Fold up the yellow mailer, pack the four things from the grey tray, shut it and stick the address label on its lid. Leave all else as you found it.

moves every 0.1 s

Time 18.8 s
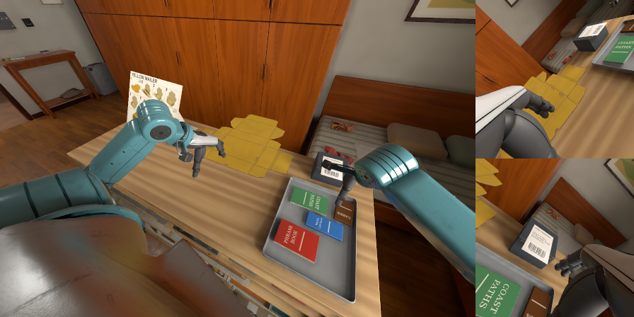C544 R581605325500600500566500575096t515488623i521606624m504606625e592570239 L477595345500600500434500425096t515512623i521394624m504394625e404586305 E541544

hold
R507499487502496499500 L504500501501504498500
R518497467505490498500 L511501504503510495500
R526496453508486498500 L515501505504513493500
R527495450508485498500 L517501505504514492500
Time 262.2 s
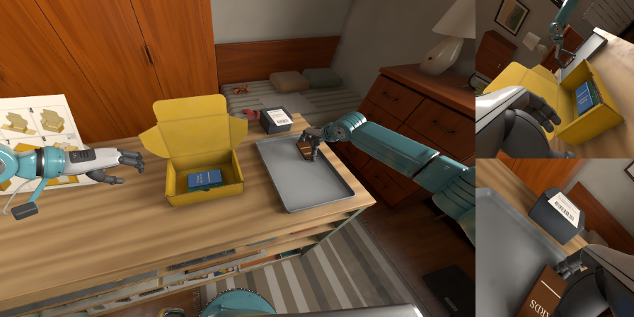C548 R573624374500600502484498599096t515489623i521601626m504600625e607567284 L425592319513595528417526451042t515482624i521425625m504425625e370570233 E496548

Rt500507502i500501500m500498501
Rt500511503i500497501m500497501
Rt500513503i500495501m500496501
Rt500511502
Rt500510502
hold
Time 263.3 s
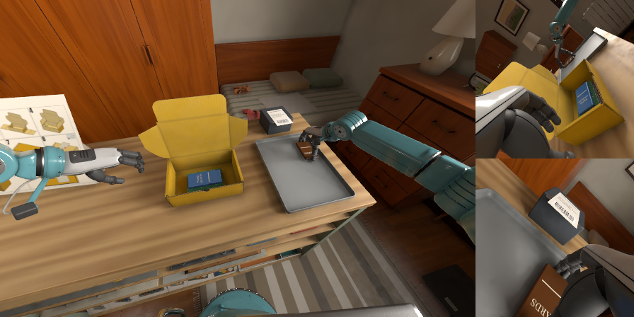C548 R573622373500600501483499599094t515492624i521601625m504601625e607566284 L425592319513595528417525451042t515482624i521425625m504425625e369570233 E496548

R501481501
R500482501499500500500
R499491500
hold
R500500500
hold
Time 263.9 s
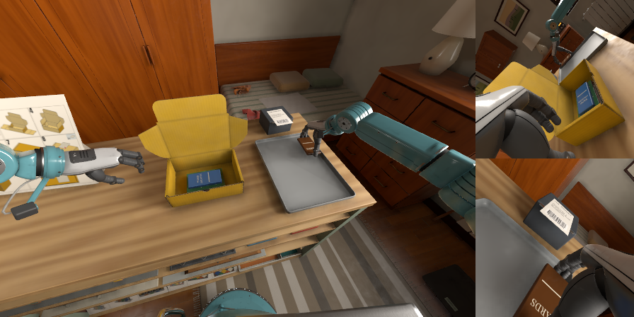C548 R573617374500600500484500599094t515492624i521601625m504601625e608564284 L425592319512595528417525451042t515482624i521425625m504425625e369570233 E496548

R498492499500499500500
R494479496500497500500
R490474492500492500500
R485478489500486500500
R481484487500483500500
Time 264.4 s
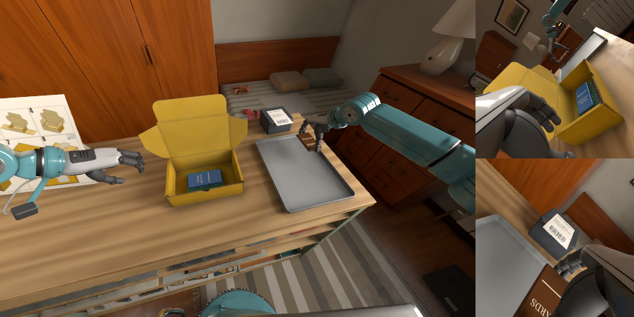C548 R569608371500600500472500596094t515492624i521601625m504601625e610561284 L425592319513595528417525451042t515482624i521425625m504425625e369570233 E496548

R480488486500482500500
R480489485500481500500
R480489485500481500500
R479489485499482500500
R479489485499482501500
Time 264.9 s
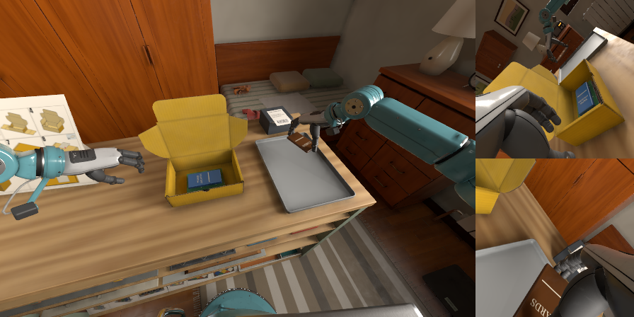C548 R558602363501600500442500581094t515492624i521601625m504601625e610559283 L425592319513595528417525451042t515482624i521425625m504425625e369570233 E496548

R478489485500482501500
R479490485500482500500e497495505
R476492485499482500500
R471494485499482500500
R464497484500482500500
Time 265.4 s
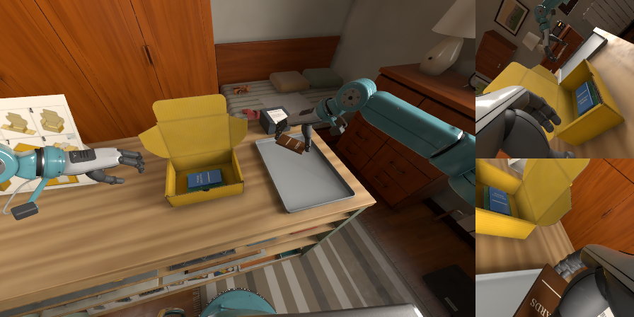C548 R545597355500600500418500557094t515492624i521601625m504601625e608558286 L425592319512595528417525451042t515482624i521425625m504425625e369570233 E496548

R457498484500482500500
R452500484499482500500t499509502i500495502
R451500484499483500500
R450500484500483501500
R450501484500483501500e469501517
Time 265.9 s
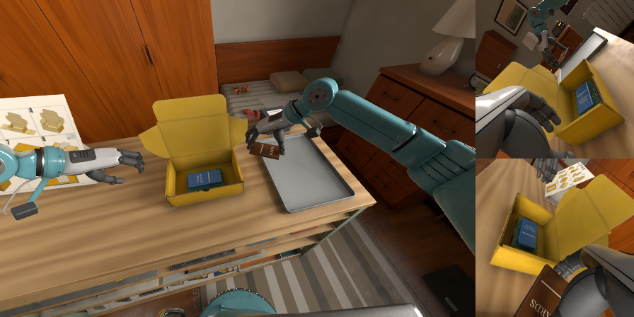C548 R520597347500600500404500528095t515491624i521601626m504600625e595561295 L425592319512595528417525451042t515482624i521425625m504425625e369570233 E496548

R449501484500483500500
R450501485500482500500
R450501484500482500500
R450501484500483501500
R451504485501484501500
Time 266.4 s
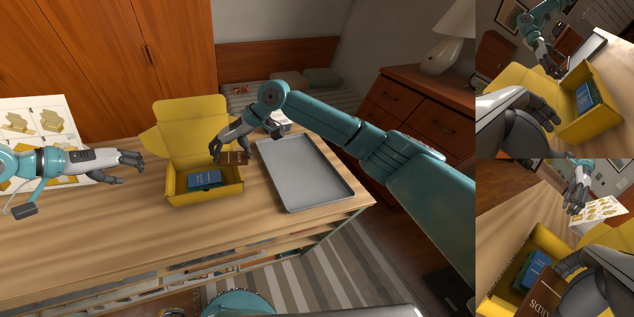C548 R492597339500600500400500495095t515491624i521601626m504600625e574561303 L425592319512595528417525451042t515482624i521425625m504425625e369570233 E496548

R453509488501485500500
R458515492500489500500
R466524497
R477530499500499500500
R488530500e486509496
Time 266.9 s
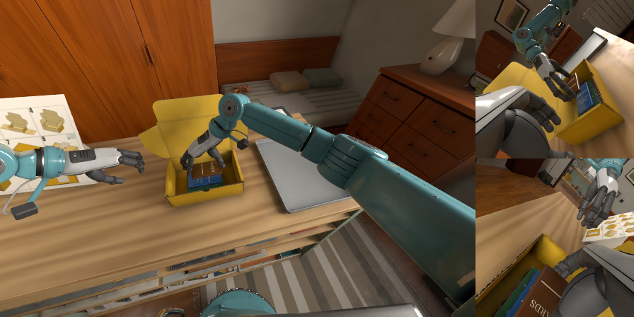C548 R472607335500600500402500479095t515491624i521601626m504600625e554564304 L425592319512595528417525451042t515482624i521425625m504425625e369570233 E496548

R495526500e494508496
R499520500e498508497
R500513499
hold
R500501500
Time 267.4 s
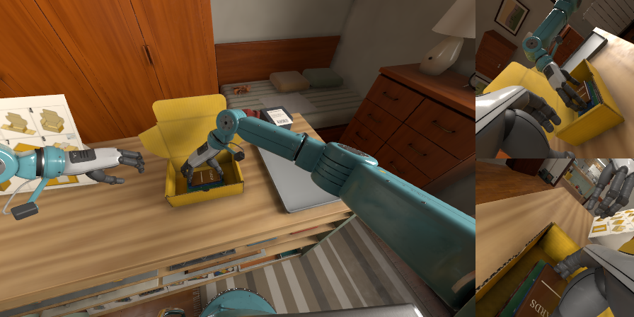C548 R471616335500600500402500479095t515491624i521601626m504600625e552568302 L425592319513595528417525451042t515482624i521425625m504425625e369570233 E496548

hold
Rt501509502m500495501
Rt500505501i500498500m500498500
Rt499500500i500499500m500499500
Rt500499500i500501500m500501500
Rt500499500i500502500m500502500
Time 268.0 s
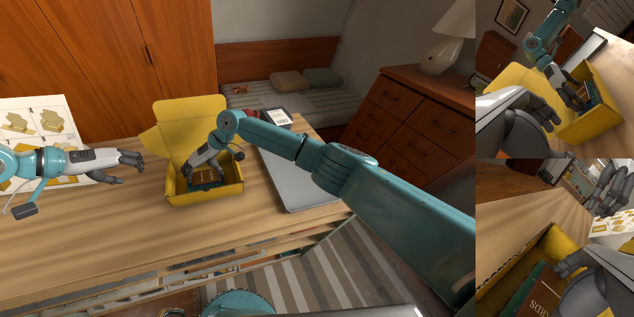C548 R471616335500600500402500479096t515489623i521602625m504601625e552568302 L425592319512595528417525451042t515482624i521425625m504425625e369570233 E496548

Rt500499499i500502499m500503500
Rt500498499m500504500
Rm500505500
Rt500498500i500503499
Ri500505499m500503500
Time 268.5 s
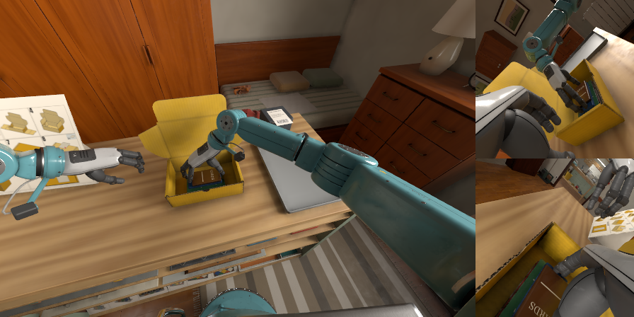C548 R471617335500600500402500479096t514486622i521601626m504606625e552568302 L425592319513595528417525451042t515482624i521425625m504425625e369570233 E496548

Rm500501500
Ri500504498m500499500
Ri500501500
R500498500i500499500
R500495500
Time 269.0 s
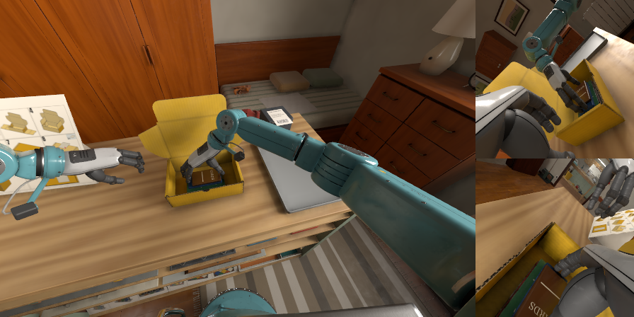C548 R471616335500600500402500479096t515486622i521604625m504606625e552568302 L425592319513595528417525451042t515482624i521425625m504425625e369570233 E496548

R501490501t500501500i500500501m500501500
R501483500i500502500
R504475499t501502501m500501501
R509469498
R516467499500502501500
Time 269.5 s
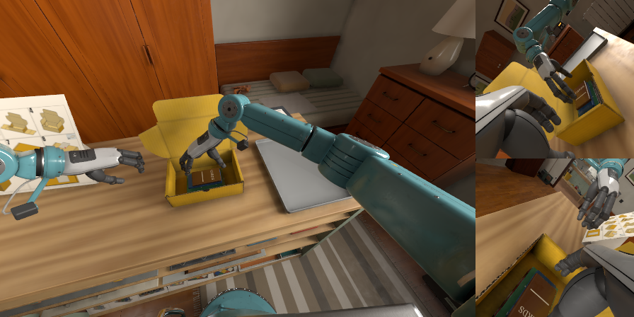C548 R474604334500600500402500480096t515488623i521605624m504607625e555564304 L425592319513595528417526451042t515482624i521425625m504425625e369570233 E496548

R525470498500505502500
R535477498501508504500e546497498
R544485497501511506500e557502491
R549492496501514507500
R552496496501515507500
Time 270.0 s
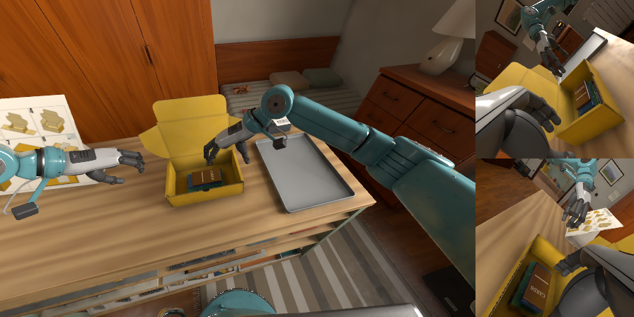C548 R495595333491599504400491499096t515488623i521605624m504607626e580563301 L425593319513595528417526451042t515482624i521425625m504425625e369570233 E496548

R553497497501514507500
R554497497501514507500
R553497496501514506500
R552498496501514506500
R552498497501514507500e546490458
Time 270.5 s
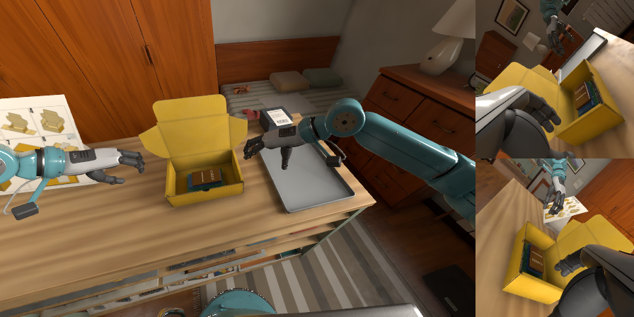C548 R523593331480597511406478525096t515488623i521605624m504607626e609565282 L425593319513595528417526451042t515482624i521425625m504425625e369570233 E496548

R552498497501514507500e543485455
R553498497502515507500e538481452
R553497496502515507500e533476451
R553497496501514506500e528470453
R553497496501514506500
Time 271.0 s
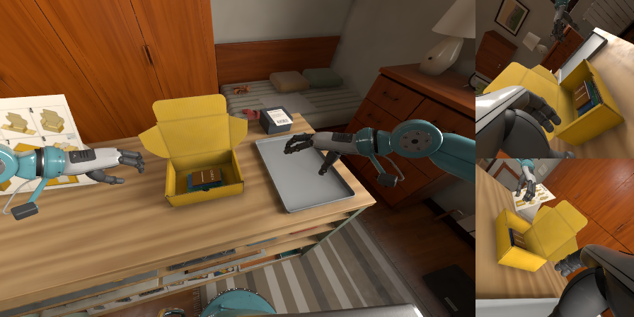C548 R551591329472594521419465548096t515488623i521605624m504607626e629553256 L425592319513595528417526451042t515482624i521425625m504425625e369570233 E496548

R552498496502514507500
R552498496502514507500
R542499498501511505500
R521500500500506502500
hold
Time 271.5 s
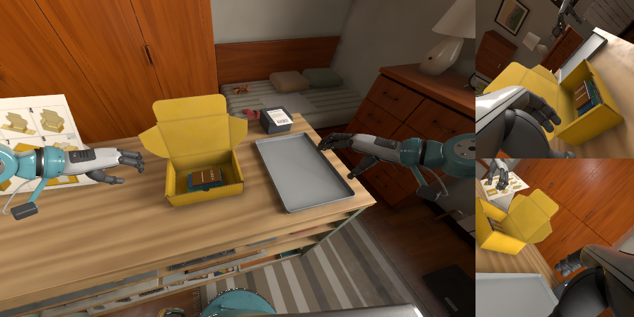C548 R570590328469591529433458560096t515488623i521605624m504607626e633536240 L425592319513595528417526451042t515482624i521425625m504425625e369570233 E496548

R500500500
hold
hold
B497501505
B487503519
B475505536
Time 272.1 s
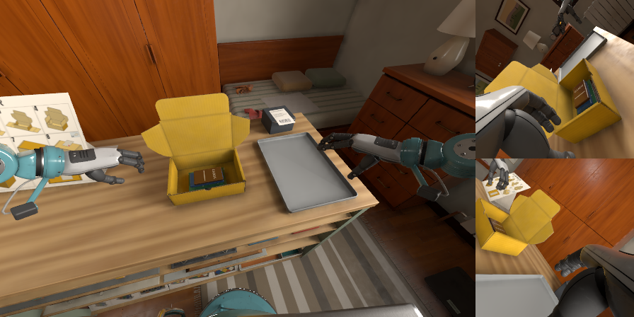C548 R570591327469591528432458561096t515488623i521605624m504607626e633536239 L425592319512595528417525451042t515482624i521425625m504425625e369570232 E496548

B468507547
B469507546
B477505533
B490502514
hold
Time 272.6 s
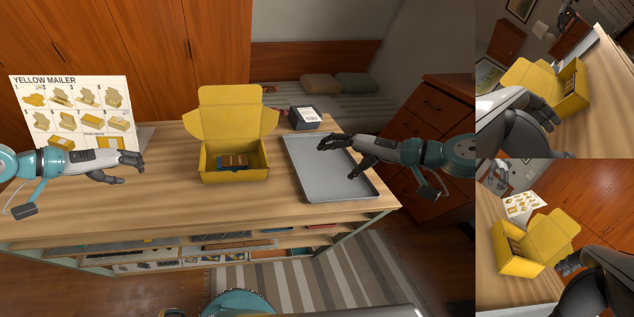C548 R570590328469591528432458560096t515488623i521605624m504607626e634536241 L425592320513595529417526451042t515482624i521425625m504425625e370570234 E496548

hold
hold
hold
hold
hold
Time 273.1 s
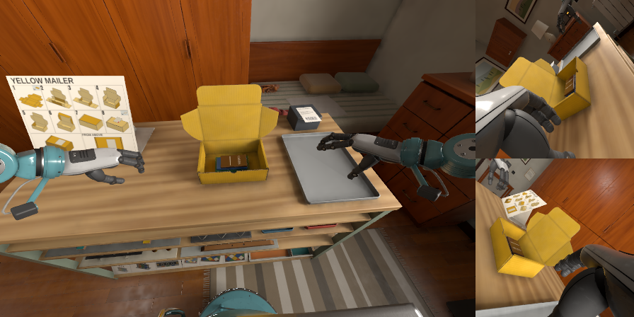C548 R570590328469591528432458560096t515488623i521605624m504607626e634536240 L425592319513595528417525451042t515482624i521425625m504425625e369570233 E496548

R491491506499503499500t500503501i500495501m500497500 L511502507500503502500
R481481511498505499500t500508501i500490501m500491500 L523504514500507503500
R476477515497507499500t500512501i500486501m500488500 L529505519500509504500
R474473519497509499500t500511500i500489500m500489500 L533506521500510505500
R471469522497510499500t500511500i500489500m500489500 L537506523501511506500
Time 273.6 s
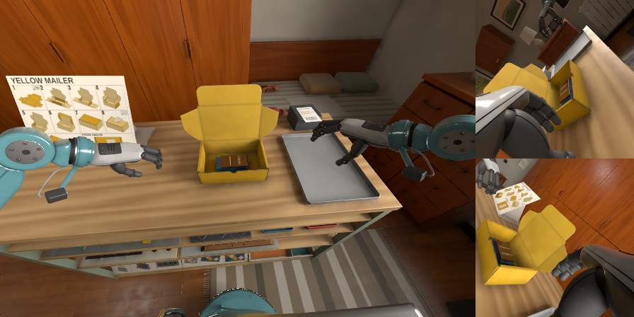C548 R561581334473592527437462568078t516500624i521591626m504595626e632544247 L437594326510596526410520461042t515482624i521425625m504425625e376576248 E496548

R470467524497511499500t500512500i500490500m500488500 L539506524501512506500
R469466523497511498500t500513500i500490500m500488500 L539507524501512506500
R469466522497511498500t500505500i500496500m500494500 L537507523501512506500
R468467521497511498500t500503500i500497500m500495500 L535508522501511506500
R467470522497511498500t500498500i500499500m500499500 L531510519500510505500
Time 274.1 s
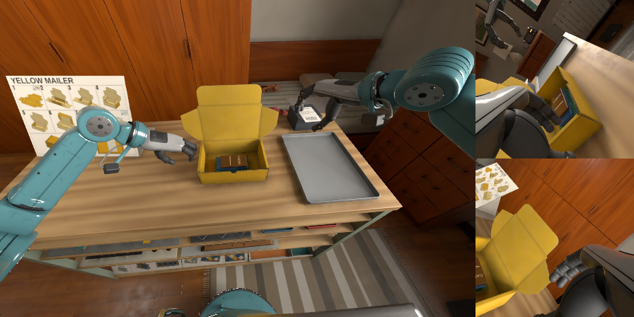C548 R545563346481595526451468581052t516513625i521579626m504581626e618557275 L457598339505596526402510482042t515482624i521425625m504425625e393580271 E496548

R466474524497511498500t500508499i500493499m500497499 L526511515500508504500
R464479525497511498500t500502500i500499500m500498500 L519513511501506503500
R463483526496512498500t500506499i500496499m500497499 L513514508501504502500
R461488527496513498500t500499500i500503500m500499500 L507516504
R460492528496513497500 L503518502
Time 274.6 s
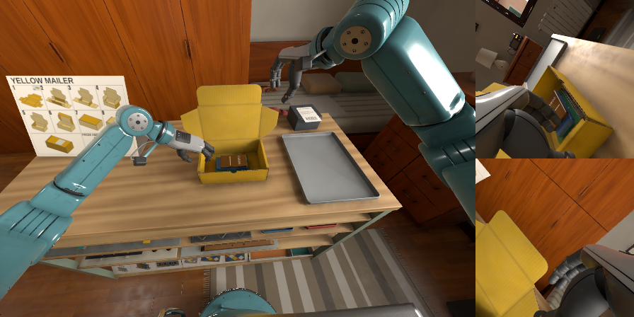C548 R526552360490597522469476592043t516518624i521575625m504577625e593551299 L466606344502597526400504492042t515482624i521425625m504425625e402581278 E496548

R459494528496513497500 L501519500
R459494528497513498500i500501500 L501519499
R459494529497514498500 L500519499
R463495527497512498500 L500517500
R477497517498507499500 L500510500
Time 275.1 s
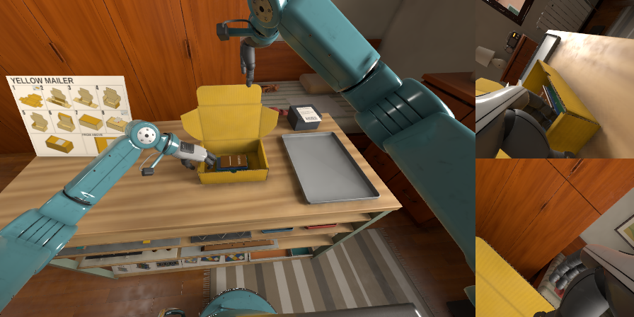C548 R505549374499599515492485598047t515516624i521578625m504578625e562539308 L467616344502597526400505492042t515482624i521425625m504425625e403585275 E496548

hold
L501500500
hold
hold
hold
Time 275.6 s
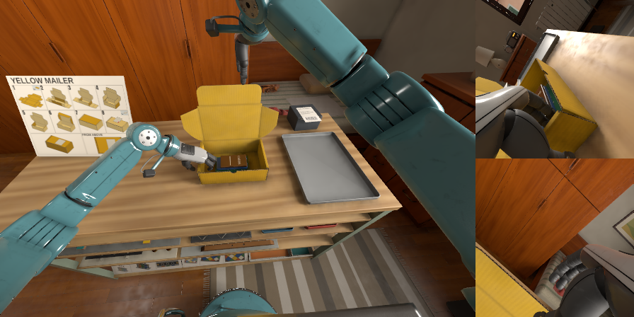C548 R503549376499599515494485599047t515516624i521578625m504578625e560538308 L467617344503597526400505492042t515482624i521425625m504425625e403585275 E496548

R501501501 L500499501
hold
hold
hold
R499508502 Lt500497500i500502500m500503500
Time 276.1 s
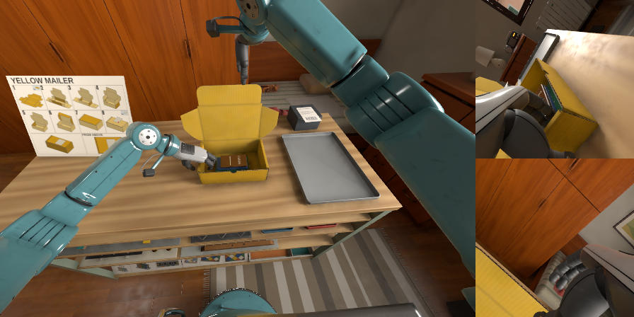C548 R504549376499599515494485599047t515516624i521578625m504578625e560538308 L467616344503597526400505492042t515482624i521425625m504425625e403585275 E496548

R499517504499500499500 Lt500495500i500504500m500504500
R499521505 Lt500495500m500504500
R499519504499500500500 Lt500496500i500503500m500504500
R499514502 L500502500t500496500i500503500m500504500
R500509501 L500504500m500504500
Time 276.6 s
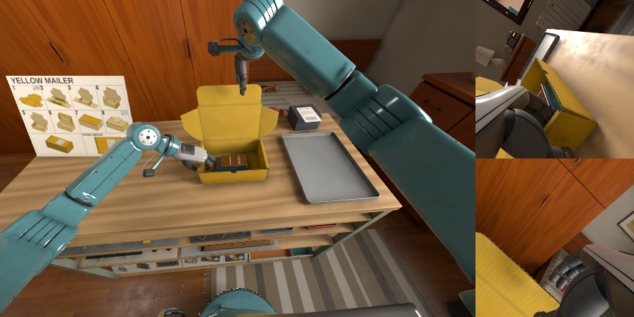C548 R503558378500599513494487599047t515516624i521578625m504578625e559543308 L467617344503597526400505492029t515475624i521430625m504432625e403585275 E496548

R500506501 L500504500t500496500i500503500m500504500
R500505500 L500504500t500496500i500503500m500504500
R500504500 Lt500496500m500504500
Lt500496500i500503500m500504500
R500500500 Lt499496500m500504500
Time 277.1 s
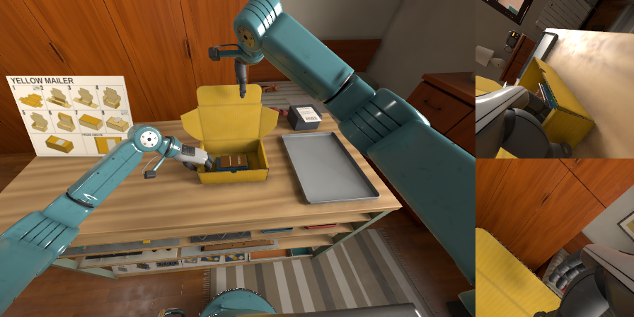C548 R503560378500599514494486599047t515516624i521578625m504578625e560544308 L467618344503597526400505492018t516469624i521434625m504438625e404585275 E496548

Lt499496500i500503500m500504500
Lt500496500i500503500m500504500
Lt500496500m500504500
Lt500496500i500503500m500505500
Lt500501500i500503501m500502500
